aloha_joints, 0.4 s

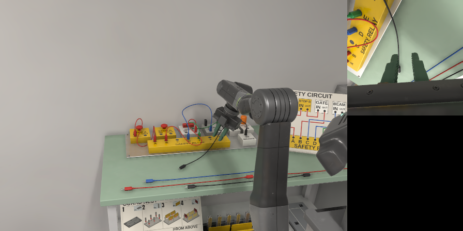R joints 0 22 71 18 78 47, 568 3 969, 16 30 -94, -74 -60 -31, 23. Torso joints 275. Base. Camera -498 411 1575, 89 -17 -41, -18 -98 2
[0.005, 0.391, 1.240, 0.316, 1.357, 0.820, 0.21, 0.275, 0.000, 0.000, 0.000]

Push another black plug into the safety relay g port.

[-0.016, 0.510, 1.158, 0.469, 1.538, 0.949, 0.21, 0.275, 0.000, 0.000, 0.000]
